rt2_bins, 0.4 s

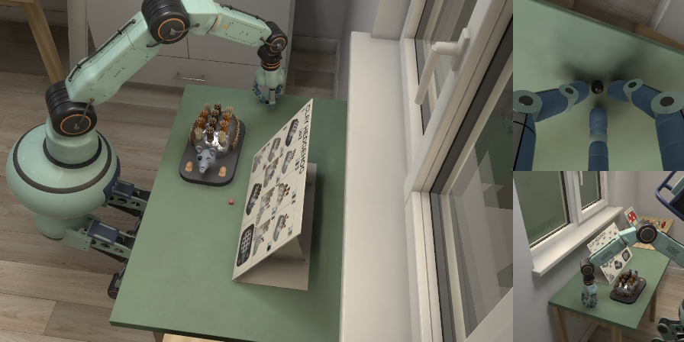R 493 294 19, 0 0 -100, 98 -21 0, 21, tips 0 -19 147, 16 9 147, -16 9 146. Base. Camera 587 -961 1210, -6 62 -78, 99 13 2

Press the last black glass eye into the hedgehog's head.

0 128 127 126 128 128 128 217 128 128 128 128 128 128 128 128 128 128 128 128
